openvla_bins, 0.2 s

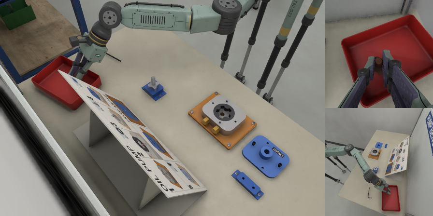R -294 -112 934, -56 71 43, -52 -70 49, 13. Base. Camera 766, -1 -57 -82

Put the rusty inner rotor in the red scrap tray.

128 129 129 128 128 128 0 128 128 128
